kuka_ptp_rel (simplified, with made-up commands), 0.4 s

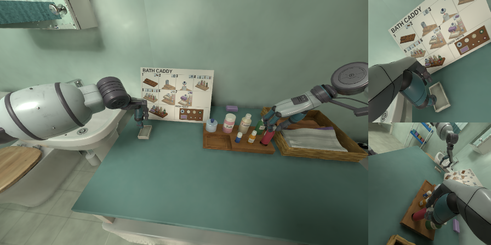R joints -34 94 64 110 119 -61 -65, 606 -435 141, 15 -3 -99, 22 98 0, 9, tips 22 45 153, 31 75 154, 6 72 155. L joints 109 50 -82 111 52 -70 58, 769 152 86, -1 0 -100, -99 14 1, 41, tips 22 -27 153, 30 -88 155, 5 -89 154. Torso joints 370. Base. Head -6 41. Camera 239 -9 527, 75 -7 -66, -10 -100 0

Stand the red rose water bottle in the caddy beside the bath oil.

R: PTP_REL {A1 -0.06, A2 0.08, A3 -0.11, A4 -0.02, A5 0.00, A6 0.18, A7 -0.05}
R: GRIP(0.0)
R: SET_thumb({thumb_x -0.5, thumb_y -2.0, thumb_z 1.0})
R: SET_index({index_x -0.2, index_y 1.8, index_z 0.7})
L: GRIP(41.1)
